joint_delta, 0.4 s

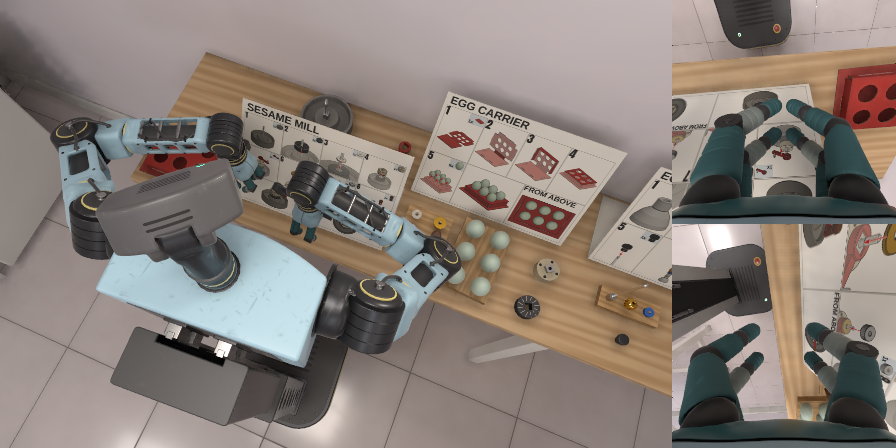R joints 39 25 -65 130 52 -115 94, 287 -49 161, 0 0 -100, 99 -15 0, 48, tips 18 -32 131, 19 32 131, -19 32 131, -19 -32 131. L joints 50 49 -67 132 66 -99 -23, 334 142 161, 0 0 -100, 14 99 0, 4, tips 18 10 131, 19 -10 131, -19 -10 131, -19 10 131. Torso joints 822. Base. Camera -53 -221 1235, 31 10 -95, 32 -95 0

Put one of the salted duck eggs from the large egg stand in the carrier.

R500499500499500500500501t500500500i500500500m500500501r500500500 L500501500499500501499499t500500500i500499500m500499500r500500500 B482377500
